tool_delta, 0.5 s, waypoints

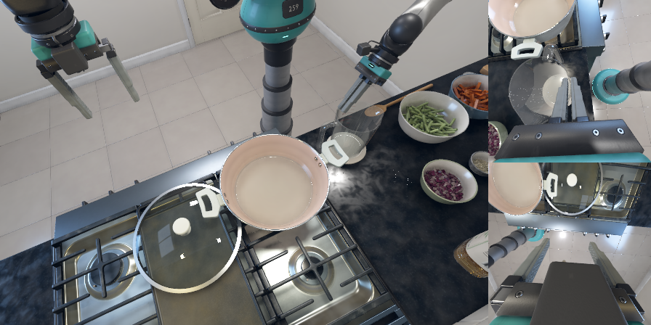R -282 328 352, 0 100 1, -92 0 -40, 80. L 241 579 539, -50 82 -29, -40 7 91, 5. Camera 720, -8 84 53, 100 9 0

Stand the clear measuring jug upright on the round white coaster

R500499501500501500500 L497500505500500500495
